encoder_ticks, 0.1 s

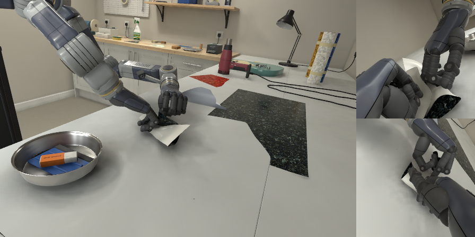R joints -51 86 110 66 -54 -64 -88, 571 54 -4, 1 1 -100, 53 85 1, 0, tips 65 95 80, 23 69 99, 5 72 105, -13 64 99, -30 60 86. L joints 32 39 -35 58 95 -61 -67, 623 127 13, 23 -61 -76, -59 53 -61, 0, tips 21 -44 80, 18 -46 124, 6 -43 75, -10 -40 66, -22 -39 60. Torso joints 598. Camera 897 -363 282, -39 83 -41, 88 46 9
1464,3027,3295,2795,1430,1324,1044,0,65,95,80,23,69,99,5,72,105,-13,64,99,-30,60,86,2417,2488,1644,2706,3128,1357,1288,0,21,-44,80,18,-46,124,6,-43,75,-10,-40,66,-22,-39,60,598

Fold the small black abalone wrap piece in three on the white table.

1469,3032,3285,2798,1410,1309,1060,0,64,96,80,23,69,99,4,70,105,-13,65,99,-31,60,86,2411,2487,1644,2693,3130,1355,1277,0,20,-44,80,20,-33,118,6,-43,75,-10,-40,66,-22,-39,60,597
